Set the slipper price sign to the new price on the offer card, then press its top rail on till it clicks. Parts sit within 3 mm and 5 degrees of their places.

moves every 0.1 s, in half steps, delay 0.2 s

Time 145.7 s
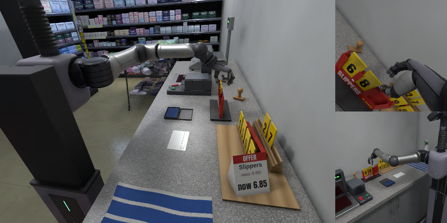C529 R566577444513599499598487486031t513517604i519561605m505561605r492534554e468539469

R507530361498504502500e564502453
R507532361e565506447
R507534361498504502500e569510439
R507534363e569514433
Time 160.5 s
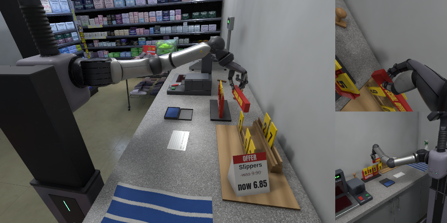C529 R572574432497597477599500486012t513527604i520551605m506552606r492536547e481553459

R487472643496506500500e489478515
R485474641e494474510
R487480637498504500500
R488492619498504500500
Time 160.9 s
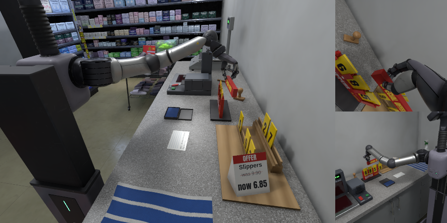C529 R570570454496597475599500483012t513527604i520551605m506552606r492536547e478551462

R490510589498504500500
R493520554
hold
R496508510
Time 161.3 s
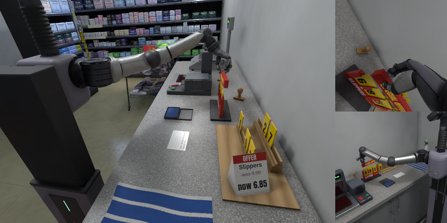C529 R569570470495596473598500481012t513527604i520551605m506552606r492536547e479547461

hold
hold
hold
hold
hold
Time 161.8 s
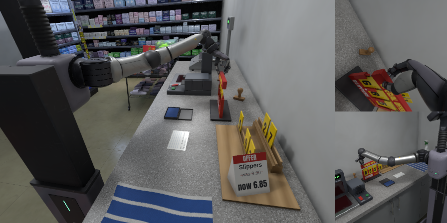C529 R568572472495596474598500481012t513527604i520551605m506552606r492536547e479547461

hold
R496496496
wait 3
R498508500498502496500
R500518500496504494500
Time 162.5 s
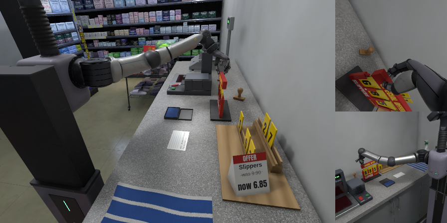C529 R568572472495596474598500481012t513527604i520551605m506552606r492536547e479547462

R500526500
R498530498498502496500
R498530498
R496530496504500498500
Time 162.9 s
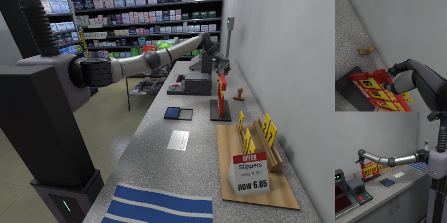C529 R569575472497596472598497479012t513527604i520551605m506552606r492536547e478550462

R496526494510500498500e490528502
R496522492516500495500
R496514494t502514496m499492496
hold
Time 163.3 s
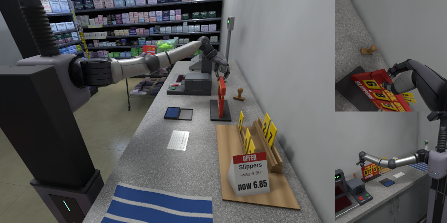C529 R569580471498597476598497479012t513527604i520551605m506552606r492536547e476554463

hold
hold
R498498498
hold
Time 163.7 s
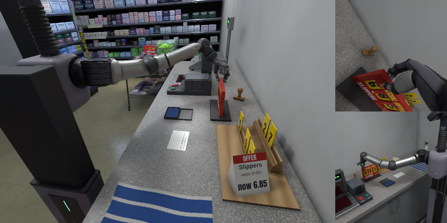C529 R569581471499598479598496479012t513526604i520551605m505551605r492536547e475555463

Rt503518494i498491497m500491496
R498504498502500502500t503521492i498489496m500489495
R498510498
R498512498t503521492
R498510498502500502500
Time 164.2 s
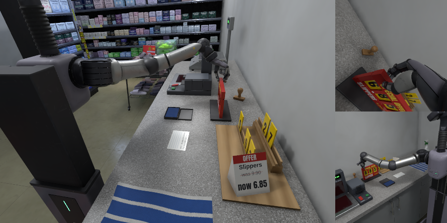C529 R569581471499598480598497479012t513527604i520551605m506551605r492536547e475555463

hold
R498504498
R498498498
R498492498
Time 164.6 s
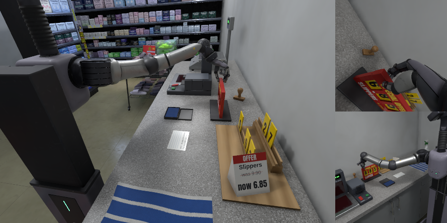C529 R569582471498598481598497479011t513527604i520551605m506551605r492536547e476555463

R498490498
hold
hold
hold
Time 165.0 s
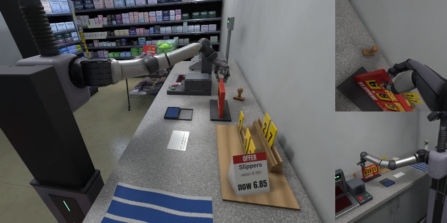C529 R569581471498598481598498479012t513526604i520550605m506551605r492536547e476554463

R496494498t501511497i499494498m499495498
R496496498t499500500i500499500m500499500
Rt500499500i500502500m500501500
Rt500498500i500503500m500503500
R496496498t500497499i500504499m500504499
R498492500t500493500i500508500m500508500r500499502
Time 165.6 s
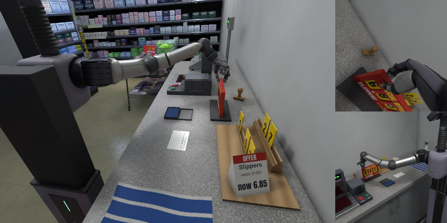C529 R569581471498598481598498479016t513524605i520553605m506553606r492536547e475554463

R498478500t500494500m500507500r500499504
R496460500r500499505
R488442499504498496500t500499500r500499505
R476430501510498494500r500499504e475482519
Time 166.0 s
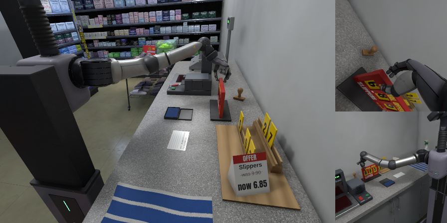C529 R569579471498598481598498479030t513518604i520560605m506561606r492535551e476553463

R456426504517496487500e450496535
R442428509523496483500e434504541
R438438507525496481500i499500500r500500501
R446450505521498483500
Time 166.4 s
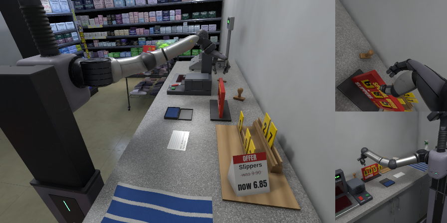C529 R564568472503599488598494481030t513518604i520561605m506561605r492534555e470551468

R464468502
hold
hold
R496498500502500500500
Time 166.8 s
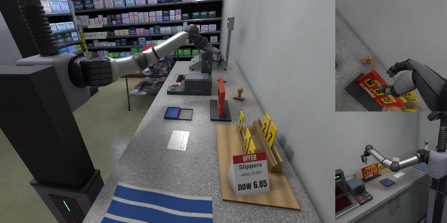C529 R558562473511599497598489481030t513518604i520561605m506561605r492534556e462551472

R496498500
hold
hold
hold
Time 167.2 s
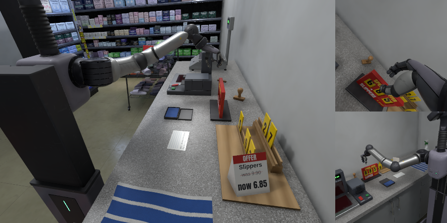C529 R558562473511599498598489481030t513518604i520561605m506561605r492534556e461551472

hold
hold
hold
hold
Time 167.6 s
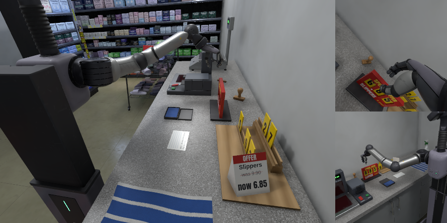C529 R558562473511599498598489481030t513518604i520561605m506561605r492534556e461551472

hold
hold
hold
hold
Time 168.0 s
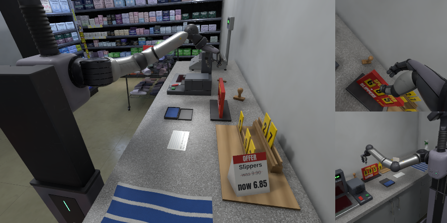C529 R558562473511599498598489481030t513518604i520561605m506561605r492534556e461551472

done
